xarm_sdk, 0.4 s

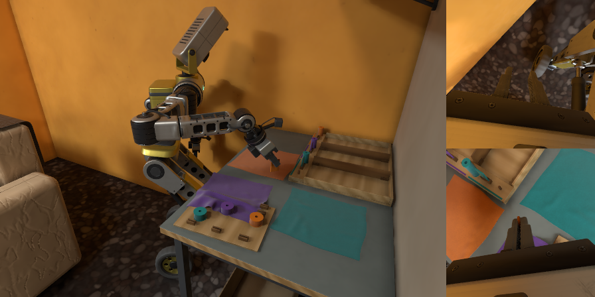R 372 -442 866, 56 16 -81, 28 -96 0, 3. L 30 288 510, -8 14 -99, 11 -98 -15, 30. Base. Camera 173 -1263 1321, 2 90 -44, 100 -3 -1
right.set_servo_cartesian([371.6, -442.2, 865.6, 179.8, -35.9, 16.4])
right.set_gripper_position(25)
left.set_servo_cartesian([29.6, 288.0, 509.5, -171.4, 3.8, 7.2])
left.set_gripper_position(232)
base.move(0.0, 0.0, 0.0)

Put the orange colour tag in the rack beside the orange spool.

right.set_servo_cartesian([436.0, -367.4, 868.8, 179.5, -36.2, 28.9])
right.set_gripper_position(27)
